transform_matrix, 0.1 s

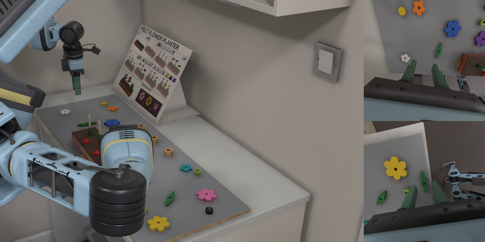R 324 -330 45, 0 0 -100, -99 11 0, 38. L 530 286 132, 0 0 -100, -34 -94 0, 40. Base. Camera -214 -1161 784, 59 68 -44, 76 -65 1
right matrix: -0.113 -0.994 -0.001 0.324 -0.994 0.113 0.002 -0.330 -0.002 0.001 -1.000 0.045; gripper: 0.038
left matrix: 0.939 -0.343 -0.002 0.530 -0.343 -0.939 -0.003 0.286 -0.001 0.003 -1.000 0.132; gripper: 0.040
base: 0.000 0.000 0.000

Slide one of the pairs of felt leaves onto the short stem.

right matrix: -0.113 -0.994 0.000 0.323 -0.994 0.113 0.002 -0.330 -0.002 0.001 -1.000 0.043
